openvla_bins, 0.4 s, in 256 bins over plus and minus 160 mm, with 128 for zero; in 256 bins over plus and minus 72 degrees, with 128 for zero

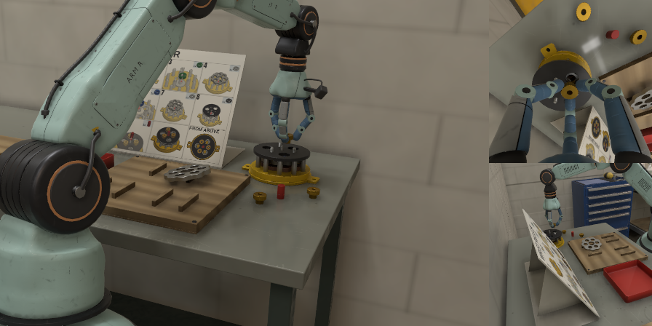R 98 -65 1189, -5 95 31, -98 1 -19, 22, tips 0 -20 146, 16 9 146, -17 9 146. Base. Camera 409, 6 -95 -31

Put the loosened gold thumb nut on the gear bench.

136 174 65 124 190 148 14 128 129 128 127 128 128 130 128 126 128 128 128
